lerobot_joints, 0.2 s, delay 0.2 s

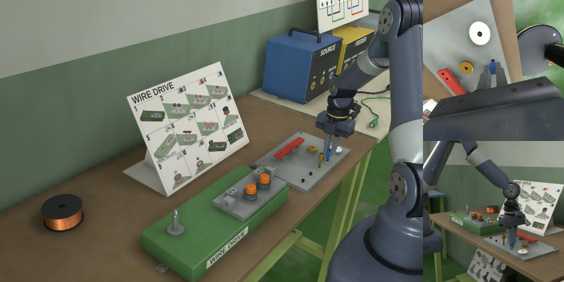R joints 43 43 89 0 48 47, 393 -313 51, 0 0 -100, -100 0 0, 13. Torso joints 530. Base. Camera -40 824 719, 55 -67 -49, -76 -65 4
{"j1.pos": 43.1, "j2.pos": 43.1, "j3.pos": 89.0, "j4.pos": -0.5, "j5.pos": 47.9, "j6.pos": 47.1, "grip.pos": 12, "t1.pos": 530.0, "forward.pos": 0.0, "left.pos": 0.0, "turn_left.pos": 0.0}

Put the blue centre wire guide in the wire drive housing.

{"j1.pos": 39.3, "j2.pos": 34.5, "j3.pos": 91.0, "j4.pos": -0.4, "j5.pos": 54.4, "j6.pos": 50.6, "grip.pos": 0, "t1.pos": 530.0, "forward.pos": 0.1, "left.pos": 0.1, "turn_left.pos": 0.0}
